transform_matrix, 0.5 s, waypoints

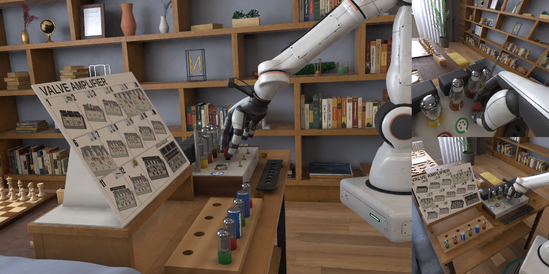R 494 -246 873, 34 3 -94, 10 -100 0, 19, tips 21 45 177, 35 86 179, 9 85 178, -14 57 94, -31 55 84. Base. Camera 699 1028 1178, -10 -98 -20, -99 12 -6
matrix: 0.936 0.098 0.339 0.494 0.092 -0.995 0.034 -0.246 0.341 -0.001 -0.940 0.873; gripper: 0.019; thumb: 0.021 0.045 0.177; index: 0.035 0.086 0.179; middle: 0.009 0.085 0.178; ring: -0.014 0.057 0.094; little: -0.031 0.055 0.084
base: 0.000 0.000 0.000

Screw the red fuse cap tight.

matrix: 0.897 -0.298 0.328 0.495 -0.280 -0.955 -0.101 -0.245 0.343 -0.001 -0.939 0.872; gripper: 0.000; thumb: 0.025 0.074 0.167; index: 0.032 0.069 0.173; middle: 0.008 0.072 0.172; ring: -0.014 0.057 0.090; little: -0.030 0.056 0.081
